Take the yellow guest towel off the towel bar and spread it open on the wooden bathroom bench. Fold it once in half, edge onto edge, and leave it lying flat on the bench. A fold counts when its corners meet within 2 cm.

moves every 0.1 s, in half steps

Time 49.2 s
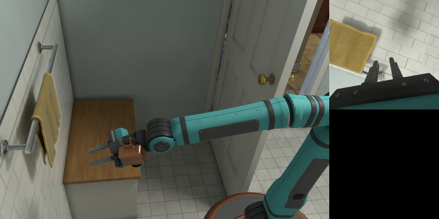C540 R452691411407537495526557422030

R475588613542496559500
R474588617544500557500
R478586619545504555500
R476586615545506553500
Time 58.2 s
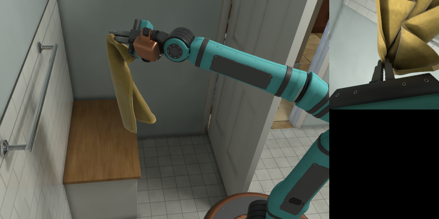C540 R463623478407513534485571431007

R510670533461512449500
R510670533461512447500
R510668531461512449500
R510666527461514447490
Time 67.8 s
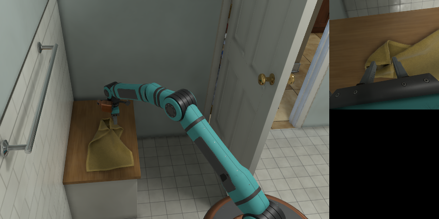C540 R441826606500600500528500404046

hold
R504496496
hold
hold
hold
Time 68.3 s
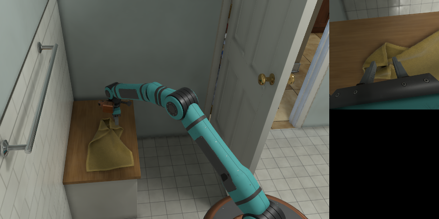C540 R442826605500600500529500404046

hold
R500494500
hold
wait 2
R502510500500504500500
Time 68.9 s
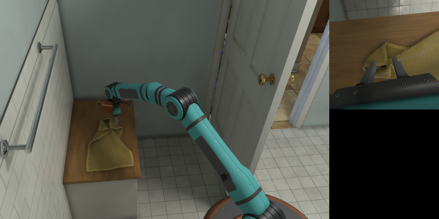C540 R442825605500600500529500404046

R502526502500510500500
R502552504500516500500
R500568506500518500500
R500568504
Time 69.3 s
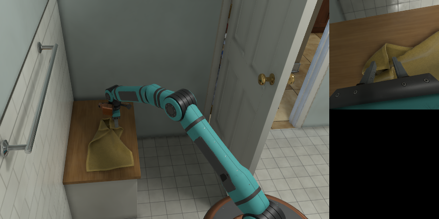C540 R442833606500600500521500402046

R500554502
R502528500
R502510498
hold
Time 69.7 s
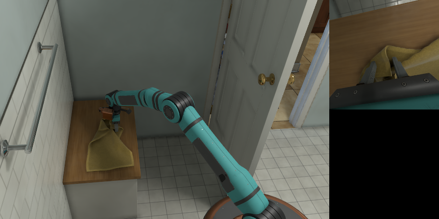C540 R442841606500600500519500402046

hold
hold
R500496500500502500460
R500496500500502500460
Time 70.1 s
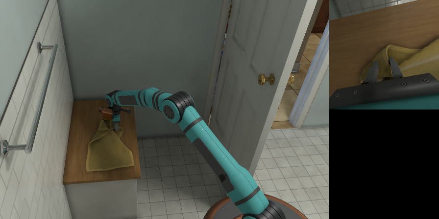C540 R442840606500600500519500402021

R500496500500502500490
R500496498500500502495
R502496498502500502490
R502494498502500500493
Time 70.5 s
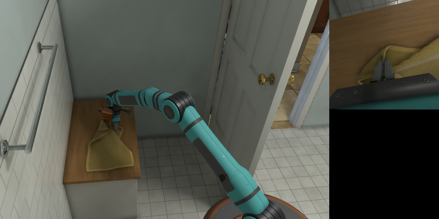C540 R442840606500600500518500402008

R502484498500500500500
R500472500
R500456500
R502450500
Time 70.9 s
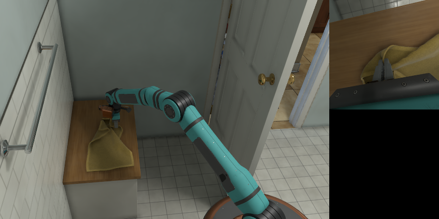C540 R442836606500600500518500402004

R502462498
R502478498
hold
hold
hold
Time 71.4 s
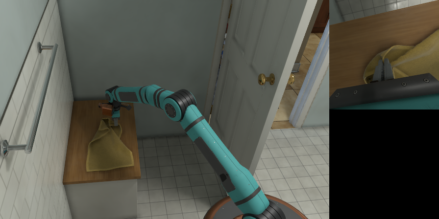C540 R442833606500600500518500402004

R502494504500510500500
R505490510500520500500
R509486521500538500500
R510484529502552500500
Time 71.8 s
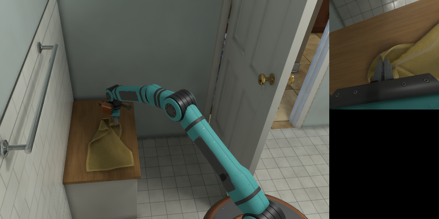C540 R442832608500600500504500400004

R512482535502562500500
R514482535502568500500
R514484533500568500500
R512486533500570500500
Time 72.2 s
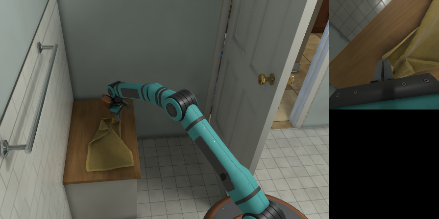C540 R444829614500600500465500406004

R512492535500568500500
R513496539500570500500
R516504537502568500500
R514512537502568500500
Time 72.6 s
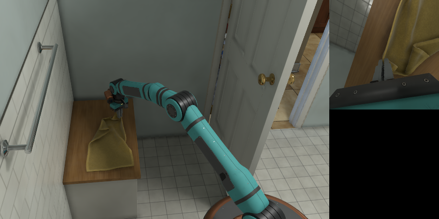C540 R446829621500600500430500429004

R514530535502568500500
R512542535500564500500
R512544529500554500500
R509538521500540500500
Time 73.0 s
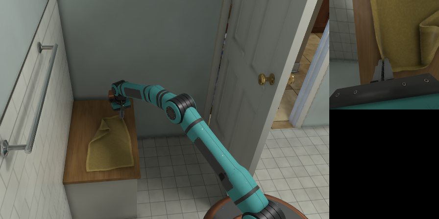C540 R448837627501600500409500459004

R505520510
R504508504502510500500
hold
hold
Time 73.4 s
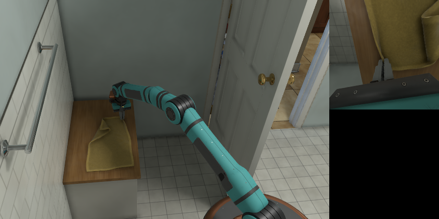C540 R449839628501600500406501465004

hold
R502496498500500500540
R502496498500500500540
R500496498500500500540
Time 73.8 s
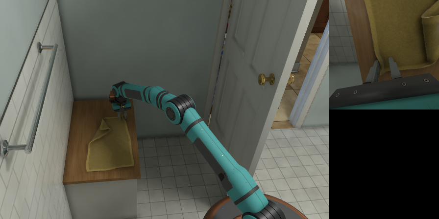C540 R449839628501600500406501465038

R500496500500500500519
hold
hold
R502492498
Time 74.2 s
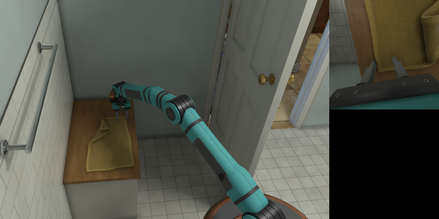C540 R449839628501600500406501465046

R502480498
R498462498
R485442489500502502500
R466432476500506502500
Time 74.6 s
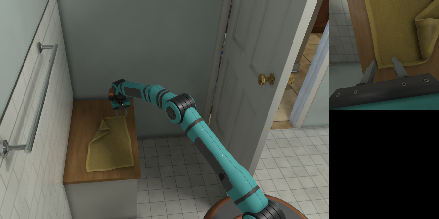C540 R447833627500600500406500466046

R439444458500510500500
R415462444500514500500
R402482435498518500500
R400486433500520502500
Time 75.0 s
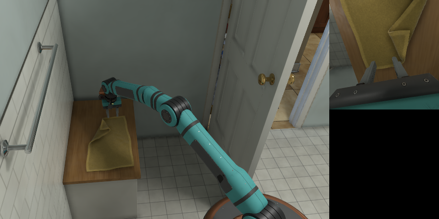C540 R433827618500600500403500474046

R402488433500518502500
R408488438500516502500
R425490451500512500500
R446490464500510500500
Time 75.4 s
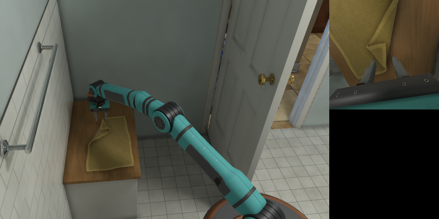C540 R418826608500600500401500483046

R471494480
hold
R498496496
hold
hold
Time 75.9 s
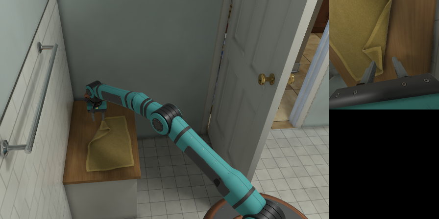C540 R415826606500600500401500485046

R508508497500506500494
R514522495500512500500
R522546493500520502500
R524560494500522502500
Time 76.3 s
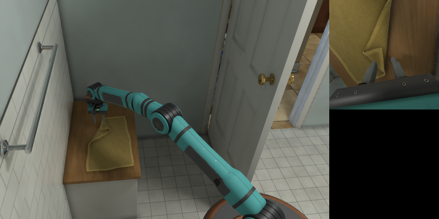C540 R417829606500600500400500491040

R520562493
R510550495500508500500
R504528498
hold
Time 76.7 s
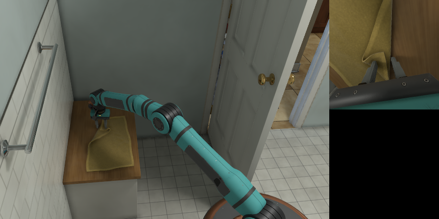C540 R419839605500600499400500498040

hold
hold
hold
R500496498500500500460
hold
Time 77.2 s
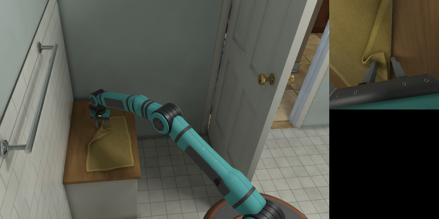C540 R419839605500600500400500498034

R500496500502500498500
R502496500
hold
R502494498
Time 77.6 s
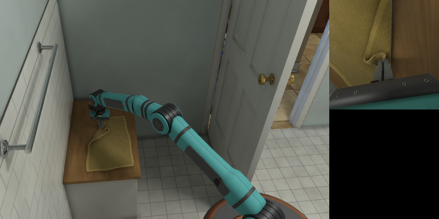C540 R419839605500600500400500498003

R502484498
R500470498
R500456500
R500450500
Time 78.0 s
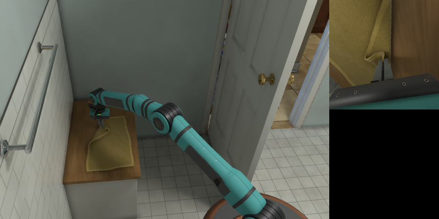C540 R419836605500600501400500498003

R502462498
R502478498
hold
hold
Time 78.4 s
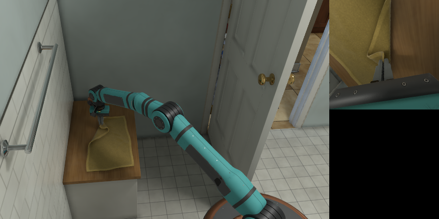C540 R419832605500600500400500498003

R496492504500508502500
R487488509502520506500
R475482520503536510500
R466478528505550512500
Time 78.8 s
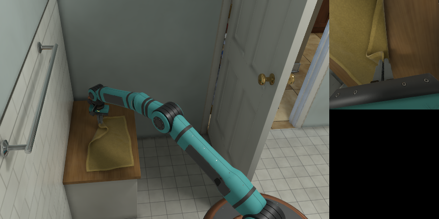C540 R417830606498600501400498508003

R460476533507560514500
R458478533507566514500
R456480535509566519500
R454488535509566521500
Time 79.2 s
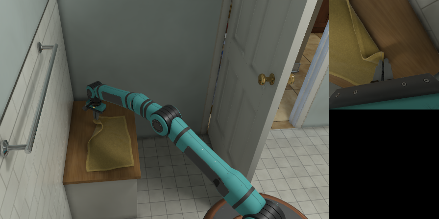C540 R409827612491599507411489543003

R453502537508564525500
R454514535508562527500
R456532535508560531500
R458546533506556530500
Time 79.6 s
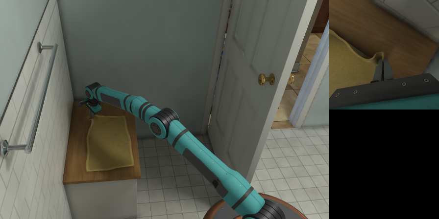C540 R401830619481597517435474572003

R466546528506546526500
R475538520505534520500
R485522511503518512500
hold
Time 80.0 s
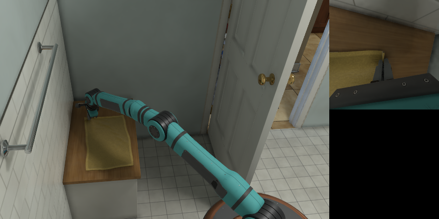C540 R396837623473593525457465584003

R500498500502502504500
hold
hold
hold
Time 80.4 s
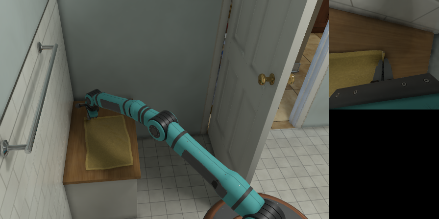C540 R396837623471592526459464584003

R502496500500500500540
R502496500500500500540
R502496498500500500537
R502496498
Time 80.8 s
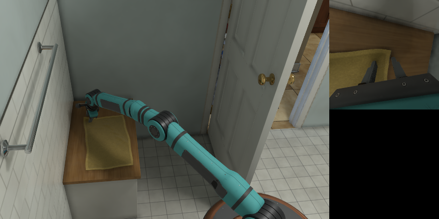C540 R396838623472592525458464584046

R500492498
R502476498
R506460500498502498500
R534446508494506496500
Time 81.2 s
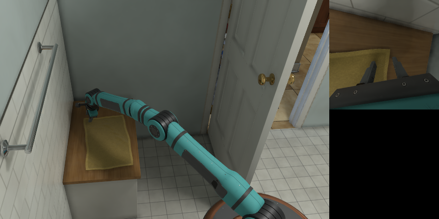C540 R396835623472593525459465584046

R567448518489512489500
R602462529481518485500
R620478532477522482500
R632492535475524480500
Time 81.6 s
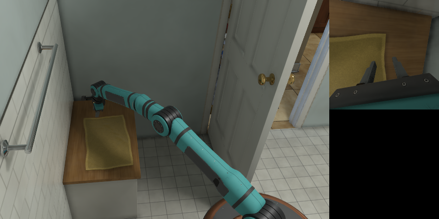C540 R410828628481596519464475590046

R634496535475524480500
R632494535475524478500
R624494534477524480500
R602494527481520483500
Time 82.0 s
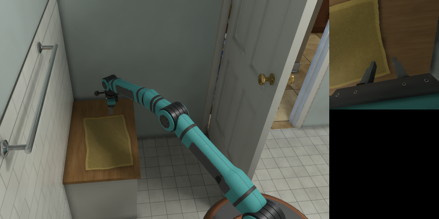C540 R432828634494600506476492597046

R579496519485514487500
R546496509
hold
R508496501
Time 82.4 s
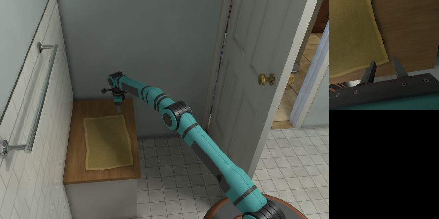C540 R442828637500600500482500598046

hold
hold
hold
R500510496500496500500
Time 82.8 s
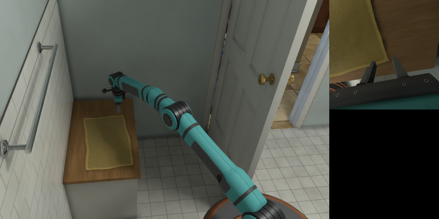C540 R442828637500600500482500598046

R498526494500490500500
R497550490500486500500
R495562490500484500500
R496560494
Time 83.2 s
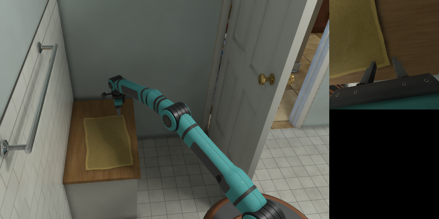C540 R442835636500600500475500597046

R498546496
R502526498
R502510498
hold
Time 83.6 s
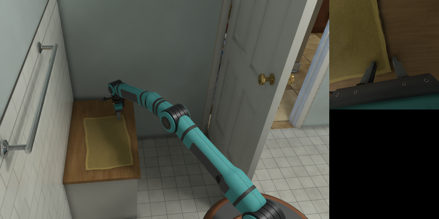C540 R441842635500600500473500596046

hold
R502498498500498502460
R502498500500496502460
R502498500502496502465
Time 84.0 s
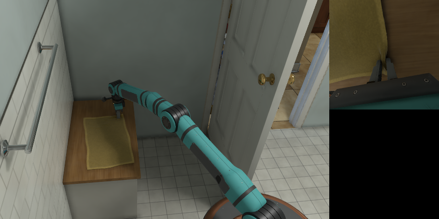C540 R441842635500600499471500596007

R502498500
hold
R502496498
R502486500
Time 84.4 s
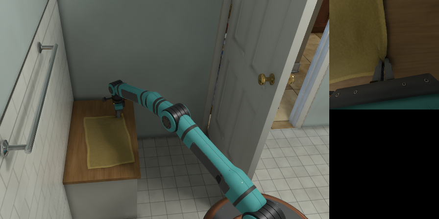C540 R441842635499600500471500596005

R502472500
R502458500
R502450498
R500458498
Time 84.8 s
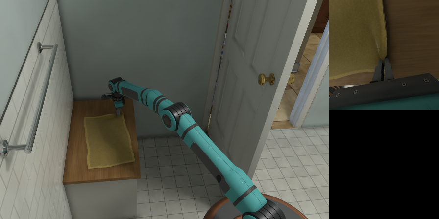C540 R441836635499600500471500596005

hold
hold
hold
R502496498
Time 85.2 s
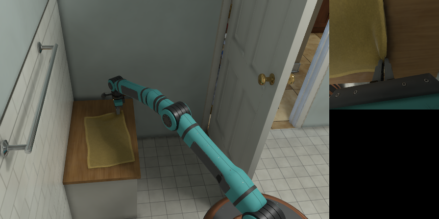C540 R441834635499600500471500596005

R504494496
R507486484
R510474469
R516454445500502500500
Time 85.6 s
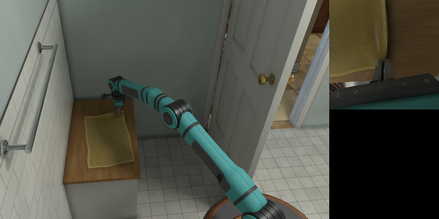C540 R442832632499600500471500596005

R521440425
R526430411
R526428404
R528426402
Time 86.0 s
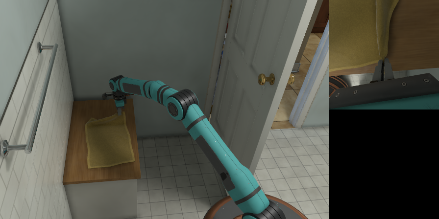C540 R446821618499600501472499596005

R528426402498502498500
R530428402
R529432400
R529446394
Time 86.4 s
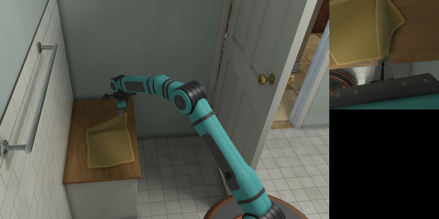C540 R451810601500600500473500596005

R531462390
R533492388
R533516388498502500500
R531540394
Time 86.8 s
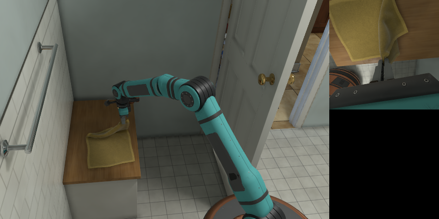C540 R457809581500600500473500596005

R531554398
R528564402500502500500
R526566402
R528568404
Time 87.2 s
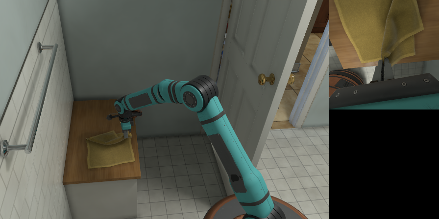C540 R461821564500600500474500597005

R526568406
R526570411
R523570419
R520560437
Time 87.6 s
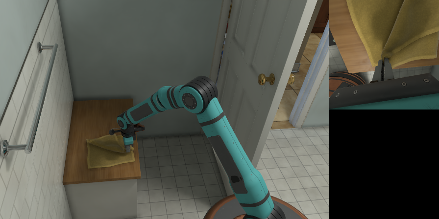C540 R466834550500600500474500597005

R513544455500502500500
R510524477
hold
R502500496
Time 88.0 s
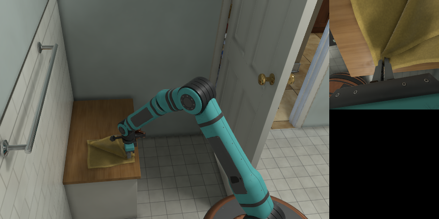C540 R467838545500600500475500597005

hold
hold
R500496500500500500540
hold
hold
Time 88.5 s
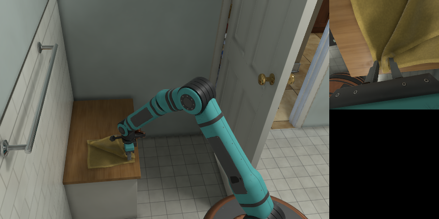C540 R467838545500600500475500597040

hold
hold
hold
R502488500
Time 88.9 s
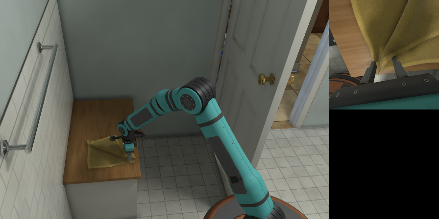C540 R467838545500600500475500597045

R502472498
R500452506500496500500
R493434518500490500500
R486436535500472500500
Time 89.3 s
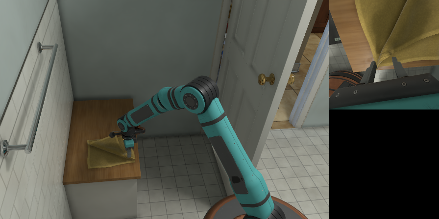C540 R466831547500600500472500596045

R481452549500448500500
R478472561500426500500
R473486570500416500500
R471488576500412500500
